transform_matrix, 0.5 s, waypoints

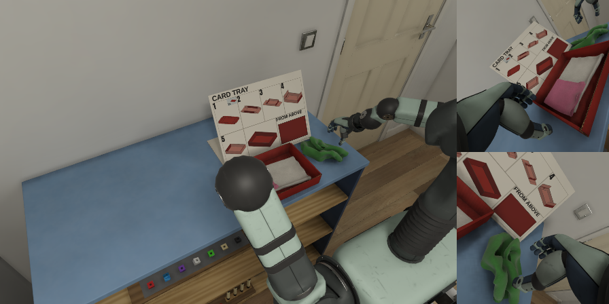R 542 -334 118, 8 -1 -100, 99 -14 8, 59, tips 13 4 105, 18 76 105, 3 76 105, -11 76 102. L 485 110 153, 10 -20 -98, -90 39 -17, 52, tips 12 -6 104, 18 -72 105, 3 -72 106, -11 -72 102. Base. Camera -41 443 911, 63 -33 -71, -46 -89 0
right matrix: 0.141 0.987 0.078 0.542 0.990 -0.141 -0.006 -0.334 0.005 0.078 -0.997 0.118; gripper: 0.059; thumb: 0.013 0.004 0.105; index: 0.018 0.076 0.105; middle: 0.003 0.076 0.105; ring: -0.011 0.076 0.102
left matrix: -0.419 -0.903 0.098 0.485 -0.897 0.395 -0.199 0.110 0.140 -0.172 -0.975 0.153; gripper: 0.052; thumb: 0.012 -0.006 0.104; index: 0.018 -0.072 0.105; middle: 0.003 -0.072 0.106; ring: -0.011 -0.072 0.102
base: 0.000 0.000 0.000

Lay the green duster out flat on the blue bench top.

right matrix: 0.503 0.863 0.042 0.523 0.864 -0.502 -0.022 -0.343 0.002 0.047 -0.999 0.093; gripper: 0.052; thumb: 0.013 0.008 0.105; index: 0.017 0.072 0.105; middle: 0.003 0.071 0.105; ring: -0.011 0.072 0.102
left matrix: -0.419 -0.903 0.098 0.485 -0.897 0.395 -0.199 0.110 0.141 -0.172 -0.975 0.153; gripper: 0.053
